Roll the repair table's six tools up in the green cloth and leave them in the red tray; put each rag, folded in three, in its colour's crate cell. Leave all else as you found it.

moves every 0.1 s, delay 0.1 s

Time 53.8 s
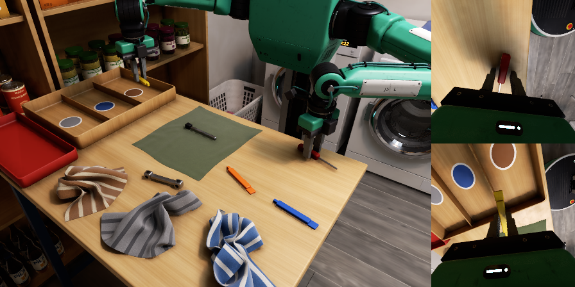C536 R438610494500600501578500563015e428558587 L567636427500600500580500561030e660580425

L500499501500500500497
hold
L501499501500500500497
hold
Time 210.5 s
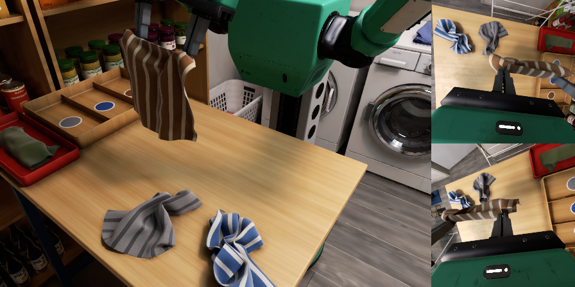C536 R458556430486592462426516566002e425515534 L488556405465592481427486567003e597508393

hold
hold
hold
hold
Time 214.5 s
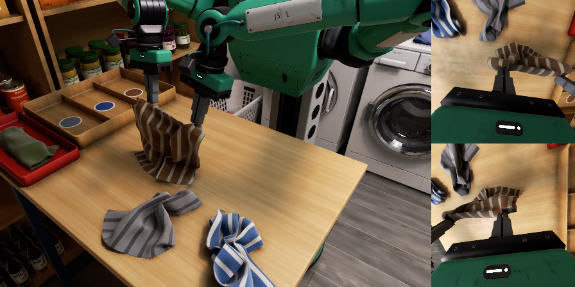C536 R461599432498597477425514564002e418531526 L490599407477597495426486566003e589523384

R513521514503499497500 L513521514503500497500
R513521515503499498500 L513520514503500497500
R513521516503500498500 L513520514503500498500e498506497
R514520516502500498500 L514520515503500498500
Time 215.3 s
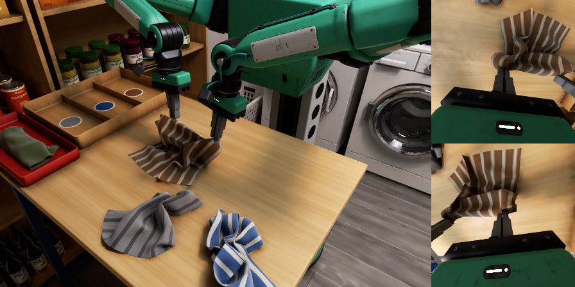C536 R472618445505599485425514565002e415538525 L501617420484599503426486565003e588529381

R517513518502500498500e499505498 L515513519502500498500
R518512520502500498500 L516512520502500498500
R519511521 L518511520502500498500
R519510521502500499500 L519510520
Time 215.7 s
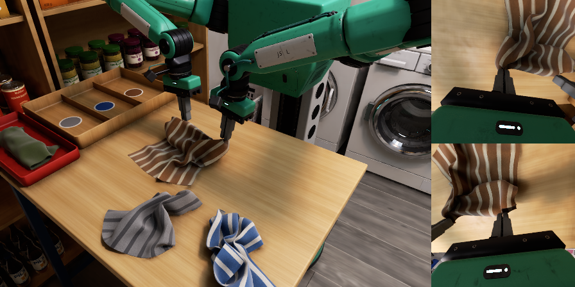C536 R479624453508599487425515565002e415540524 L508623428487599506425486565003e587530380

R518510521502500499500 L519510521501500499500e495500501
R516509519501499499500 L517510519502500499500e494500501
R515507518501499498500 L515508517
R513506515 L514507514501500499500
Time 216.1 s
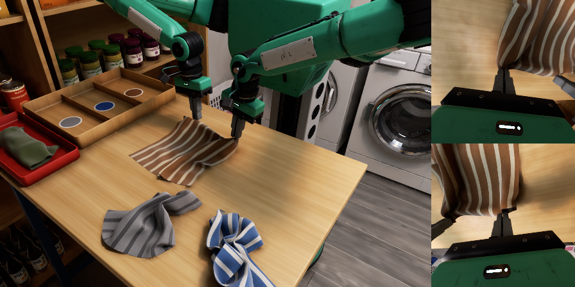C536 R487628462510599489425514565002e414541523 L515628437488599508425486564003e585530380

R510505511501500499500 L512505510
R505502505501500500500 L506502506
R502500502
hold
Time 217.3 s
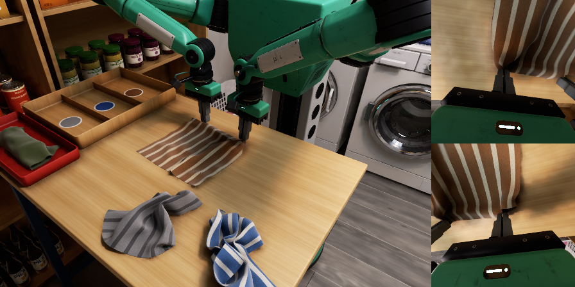C536 R492635468504600496425506566002e417542515 L521635443496600504424495565003e577530382

R504506504 L503506503
R503504503 L502505502499500500500
R502503502 L501503502
L501502501
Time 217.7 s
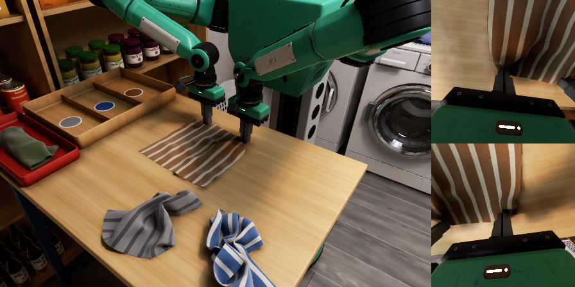C536 R493637469502600497425504566002e419543511 L522637444497600502424497565003e572531383

R501503501
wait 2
R501502501
R501501501 L501501501
R500500502 L501500500
L502500500
R499500502501500500514 L503500499500500500506
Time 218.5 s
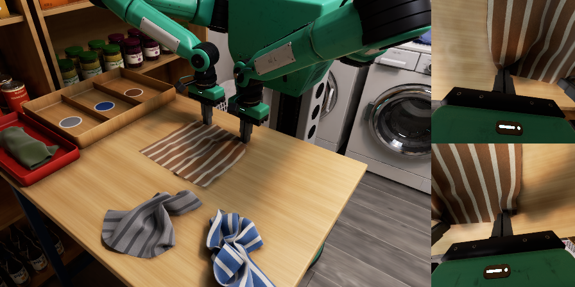C536 R493637469502600497425504566002e418543511 L522637445497600502424497565003e572531383

R498500503501500500507 L504500498
R497500504500500500507 L504500497500500500508
R497500504 L505500497
R497501504501500500508 L505500497500500499509
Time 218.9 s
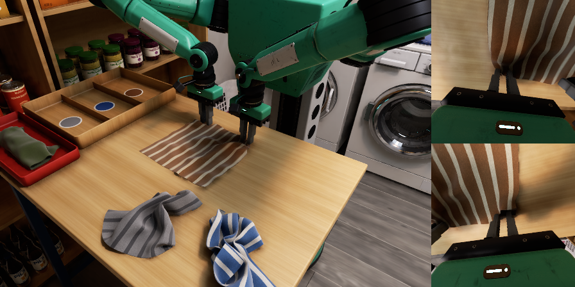C536 R492637470503600497425504566016e418543513 L523637444497600502424497565015e574532382

R496501505501500501500 L505500496
R495500505500500501515 L505500496499500500508
R496500505 L506500496
R496500505501500500507 L505500497500500500506
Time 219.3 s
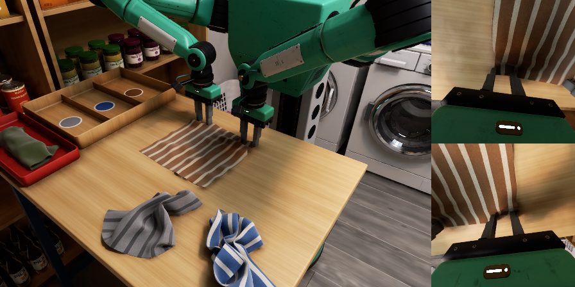C536 R490637472502600498424503565032e417543515 L525637442498600502424498565032e576532381

R497500505 L505499497
R498501504500500500504 L504499497500500499504
R498502503 L503500498
R498502502 L502500499
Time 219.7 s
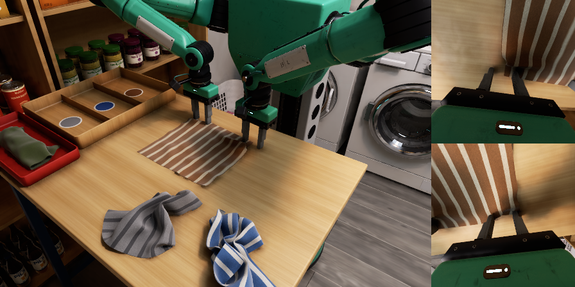C536 R489637473502600498424503565042e416543517 L528637440499600502424498565042e579532381

hold
hold
hold
R497493504501500501500 L501492500499500500500
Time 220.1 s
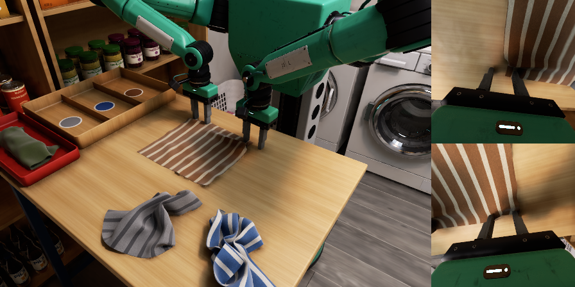C536 R488637473502600498424502565042e416543518 L528637440499600502424498565042e580532380

R495485506 L501483500499500499500
R496479506501500501500 L501478501499500499500
R497477504501500501500 L500477501499500499500
R495477499 L498478498
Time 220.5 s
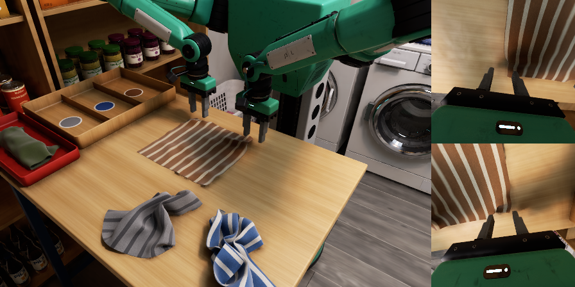C536 R486630475500600500424500565043e415540522 L528630440500600500424500565042e583528382

R492479493500500501503e502488510 L493478494
R488479485e502489508 L487478488
R484477479500500500495e501493508 L482477483499500500503
R480478477e500496507 L479477479
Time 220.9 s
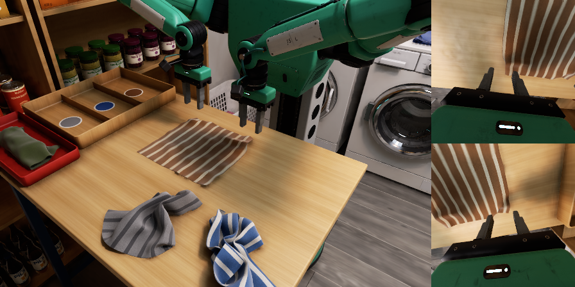C536 R482621471499600500424500565046e416534527 L524620435500600500424500565042e588524383

R478480476e500497504 L477478478500500500495
R479482476e501498501 L476481478
R480483477e501499498 L477483478
R484486481e501499497 L481486482
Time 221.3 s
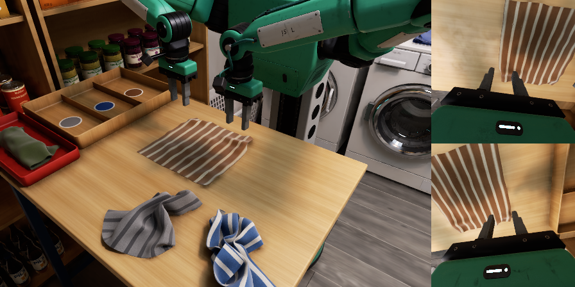C536 R473612460500600500424500565041e416533529 L513611425501600500424500565040e589523383

R488489486 L487490488499499501500
R494493493 L494494494
hold
hold
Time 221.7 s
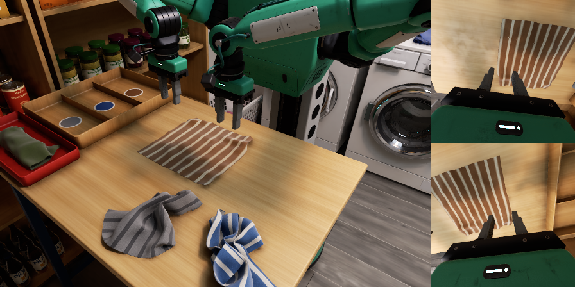C536 R468608454500600500424500565041e417532528 L508607420500600499424500565040e589523384

hold
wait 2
R495505492500500500503 L494507495
R490512483500499500500 L486514488500499500503e486508498
R485517476500498500495 L480518482500498500500e483511497
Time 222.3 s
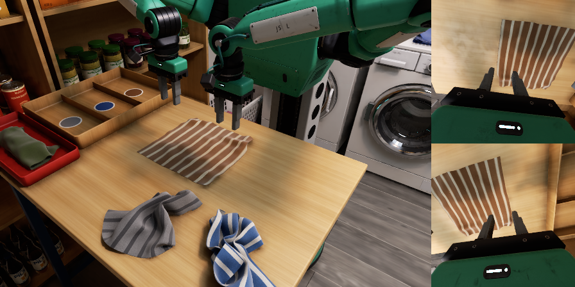C536 R467609453500600500424500565044e416533527 L508609419500600499424500565040e588523383

R482519473500498500494 L477519479500498500495e482514496
R481521471500498500500 L477521477500498500500e480517496
R481522472 L477522476500498501500e481518497
R483522474499499500500 L479522479500498501500
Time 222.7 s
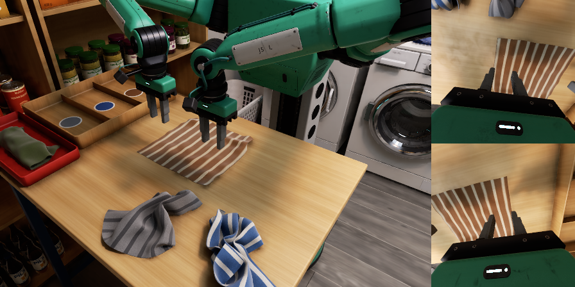C536 R460618441500600501422500563038e417539519 L498618410501600500422501562038e580529382

R485520477499498501500 L484521483499498500500
R489518485 L490518490
R494516493e501509491 L495515496
R498514498e501507493 L498514500
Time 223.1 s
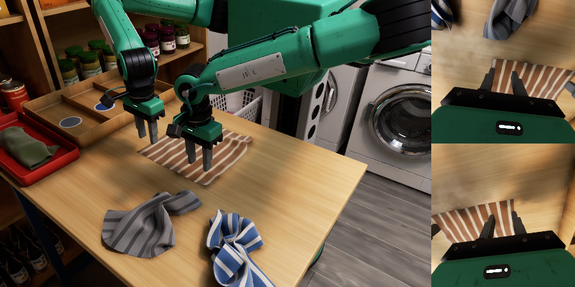C536 R453628431500600501421499561038e417546512 L490627402501600500420501560038e573536381

R500513499e500508494 L499514500
R500513500e499509496 L499513500
R499512500e499509497 L499511500
R499510501e500506497 L500509501
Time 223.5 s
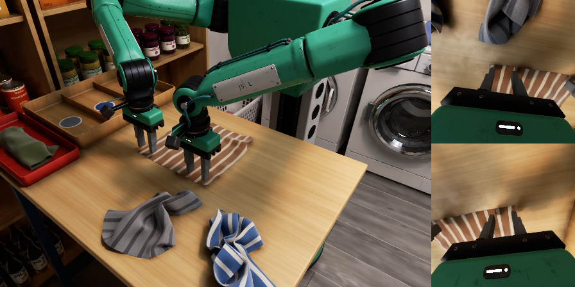C536 R452634430499600500421499561038e417548510 L489634401500600499420501560038e571539380

R499507501 L501506500
R500503500 L501503500
L501500500500500501497
L500499501500500500509
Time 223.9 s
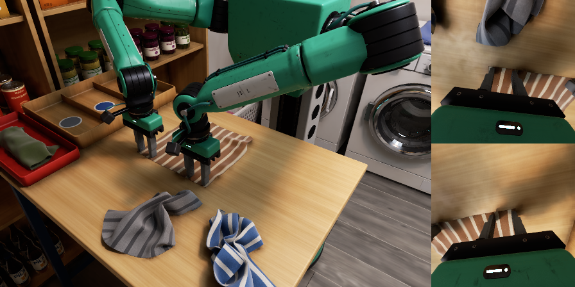C536 R452637430499600500421499561038e417550510 L489637401500600499420501560038e570541380

hold
L500499501500500500500
L501499500
hold
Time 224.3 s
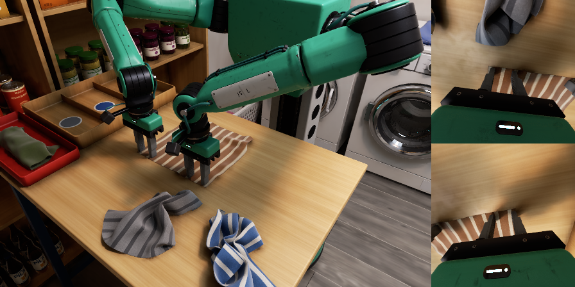C536 R452637429500600500421500561038e417550510 L489637401500600499420501560037e570541380

hold
hold
L500500501
R501502501 L500502501501500500500
R501502501500500499500 L501503501
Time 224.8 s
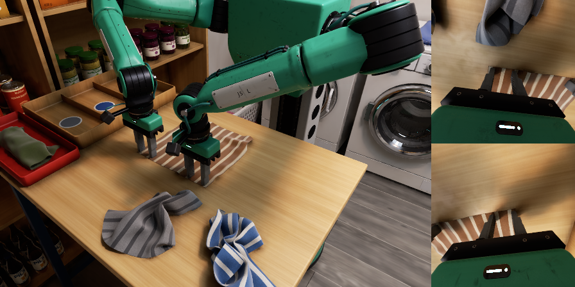C536 R452637429500600500421500561038e417550510 L489637401500600500420500560037e570541380

R501503501 L501504500
hold
hold
R501503500500500500496 L501504501500500500497
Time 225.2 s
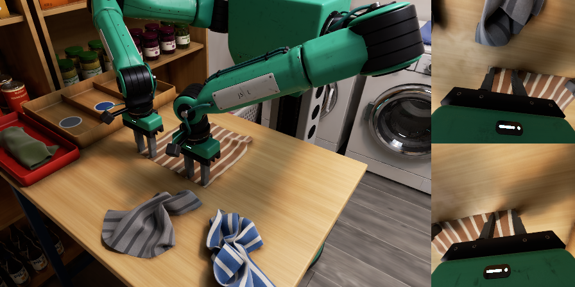C536 R452637430500600500421500561038e417550510 L489637401500600500420500560037e570542380

L500504501
R502503500500500500496 L500503501500500500496
L499503502
R502503499500500500496 L499504502500500500496
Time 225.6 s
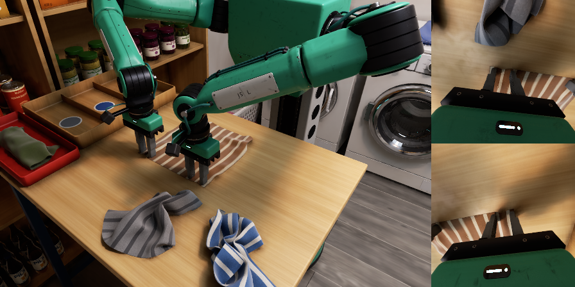C536 R452637429500600500421500561030e417550509 L489637401500600500420500560030e570542380

R503503499 L499503502
R503503500501500500497 L500503502500500500496
R503503500 L499504502
R502503500500500499496 L499503502501500500496
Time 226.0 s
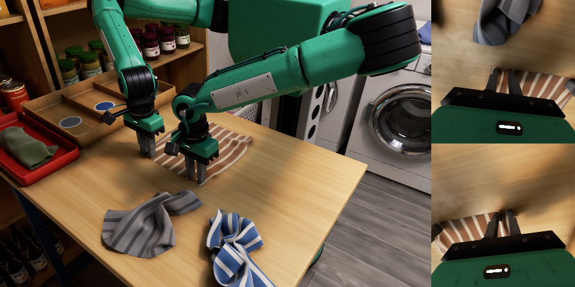C536 R452637429499600500421499561023e418550509 L488637402500600500420500560023e569542380

R503503500
R502503500500500500496 L500504501500500500496
R503503499 L499504502
R502503500500500500497 L499503502500499500496
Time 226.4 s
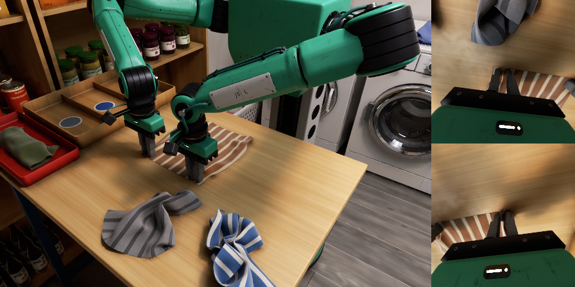C536 R453637428500600500421500561015e418550508 L488637402500600500420500561015e569542380

R502503500
R502504500500500500497 L499504502500500500497
R503503499
R503503500501500500497 L499503502500500500497
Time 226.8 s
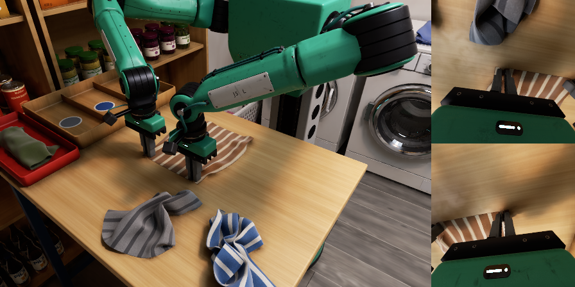C536 R454637428500600500421500561008e418550508 L487637403500600500420500560007e568542380

R503504499
L500504502
R502503500 L499504502
R502503500
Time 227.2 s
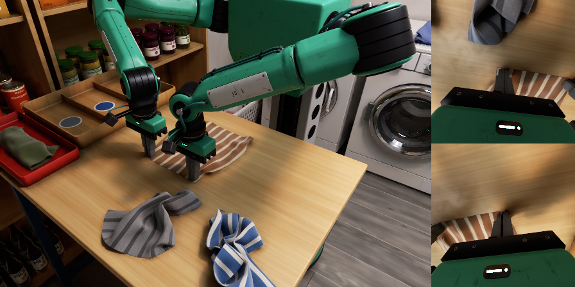C536 R454637427499600500421499561003e419550507 L486637403500600500420500560000e567542380

hold
hold
L502504500501500500510
L504504499501500500523
L505504497500500500500
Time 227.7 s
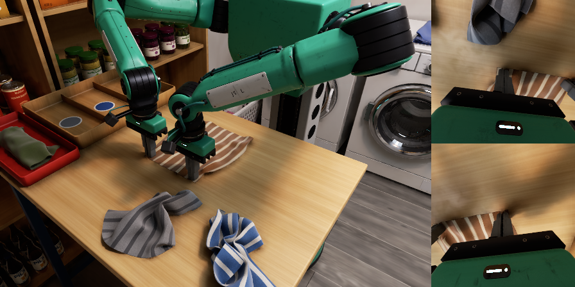C536 R454637427499600500421499561003e419550506 L486637403500600500420500560005e567542380

L506504496500500500512
L507504496
L507503496500500499506
L505503496
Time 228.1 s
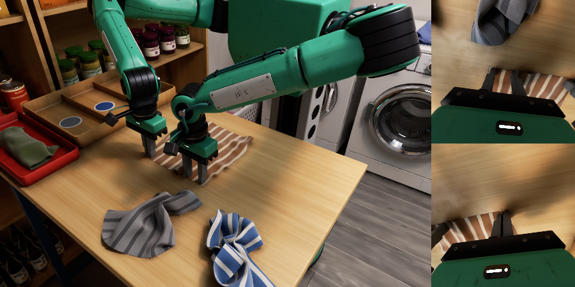C536 R454637427500600500421499561003e419550507 L488637402499600500420499560035e569542380

L504503498500500500500
L504501500
L505498502
L505496504
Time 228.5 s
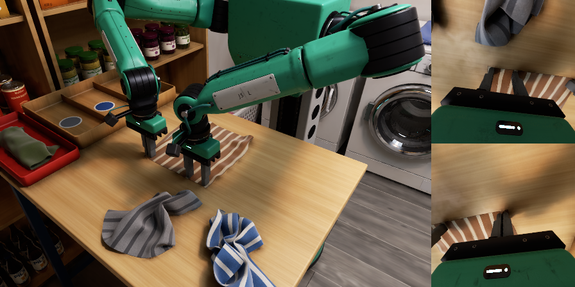C536 R454637427500600500421499561003e419550507 L489637401500600500420500560040e570542379

L504494505
hold
L501498501
hold
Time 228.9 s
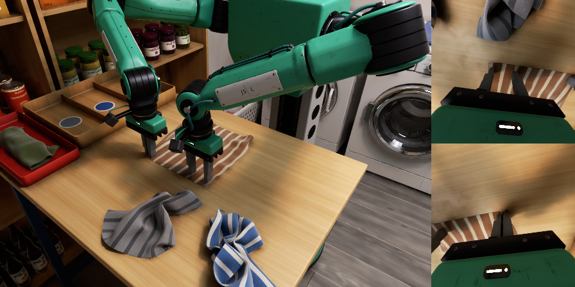C536 R454637427500600500421499561003e419550507 L491636403500600500420500560041e572541379

hold
L500504500
L499508499
L499506499
L500502500500500500497
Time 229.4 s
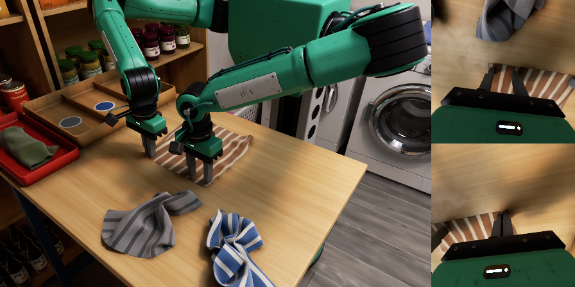C536 R454637427500600500421499561003e419550507 L490637403500600500420500560041e571542379

L500502500500500500490
hold
L501502500500500500509
hold
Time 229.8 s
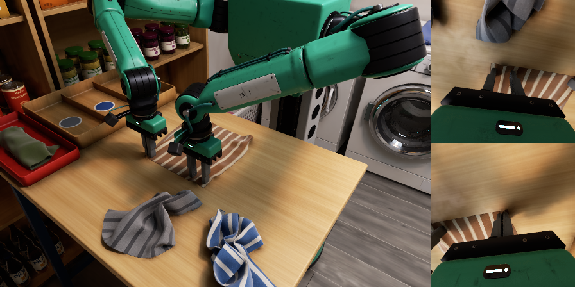C536 R454637427499600500421499561003e419550506 L490637402500600500420500560031e571542379

hold
hold
hold
L501503501
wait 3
L501504501
L500504501500500500497
hold
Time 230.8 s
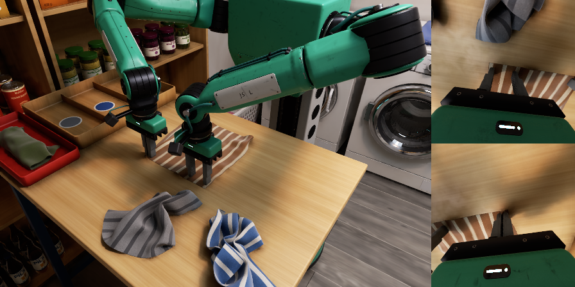C536 R454637427499600500421499561003e419550506 L490637402500600500420500560040e571542379

L500503502500500500496
L499503502
L499504502500500500496
L499503502
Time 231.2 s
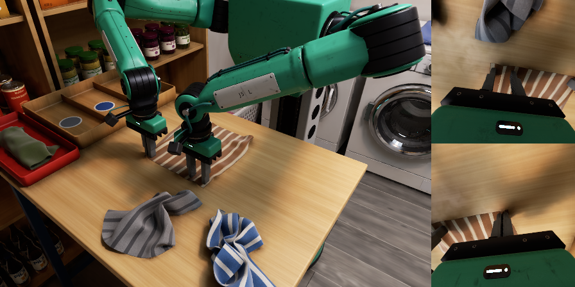C536 R454637427499600500421499561003e419550506 L490637403500600500420500560033e570542379

L499503502501500500497
L499504503
L499503503500500500496
hold
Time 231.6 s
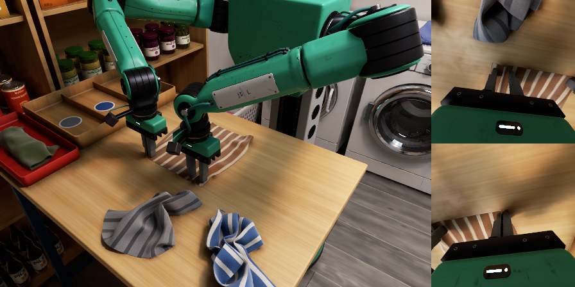C536 R454637427499600500421499561003e419550506 L489637403500600500420500560026e570542379

L499504502500500500496
L499504502
L500503502501500500497
L499503503
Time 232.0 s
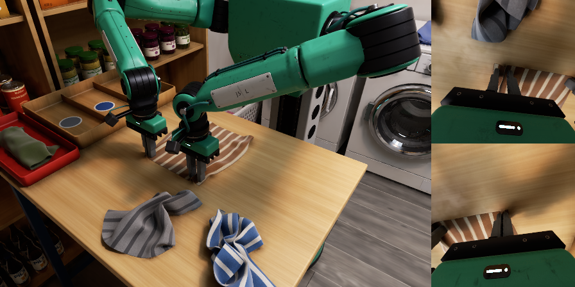C536 R454637427499600500421499561003e419550506 L488637403500600499420500560018e569542380

L499503503500500500496
hold
L500504502500500500497
L499503503
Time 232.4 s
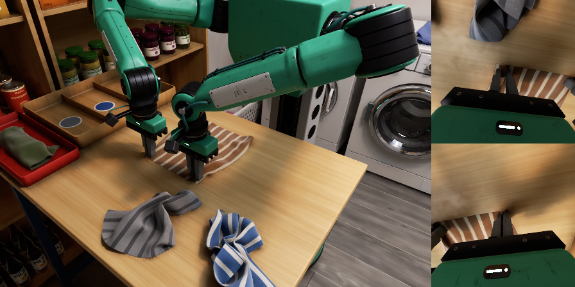C536 R454637427500600500421499561003e419550506 L488637404500600500420500560011e568542380

L499503503501500500497
hold
L500504502
L499503503500500500500
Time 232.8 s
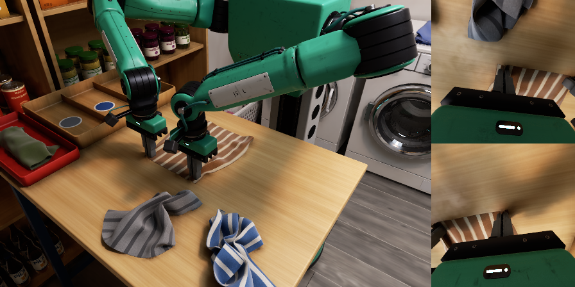C536 R454637427499600500421499561003e419550506 L487637404500600500420500560003e568543380

hold
hold
hold
hold
R502500502499500499500 L501500502
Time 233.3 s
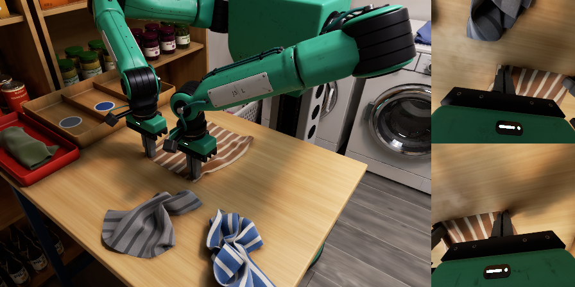C536 R454637427499600500421499561003e419550506 L487637405500600500420500560003e567543380

R503496503498500499500 L502496503501501502500
R503491504497500499500 L503492505501501503500
R504488505497500499500 L505489505500500503500
R505487505497500499500 L505488505500500503500
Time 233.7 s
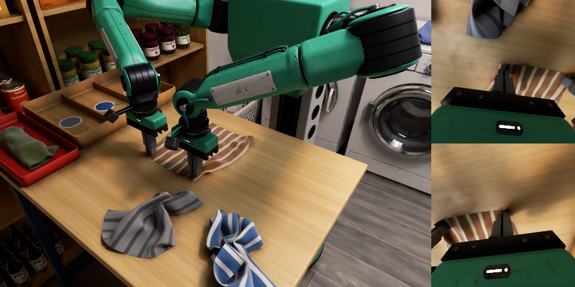C536 R455635428501600497421502561003e418550509 L488635406497600501421497561003e570542380

R505488505497500499500 L504488504500501503500
R505489506496500501500 L504489505499500504500
R506489508494500502500 L505489507497500505500
R508488511493500503500 L507488509496500507500
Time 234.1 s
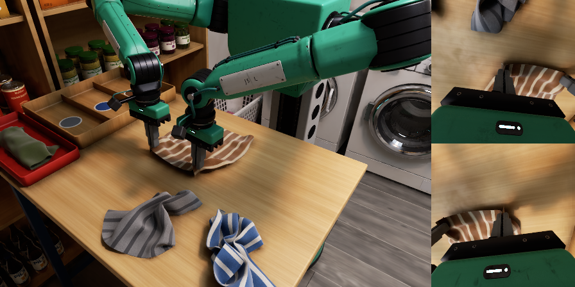C536 R457630430501600491421506561003e416547513 L489631408491600499421494561003e574539379

R509489513492500505500 L509488511495500508500e511485503
R509491512491501506500 L510490511494500508500
R509493512491501506500e500489510 L510492511493500508500
R509497512492500506500 L509496511492499507500
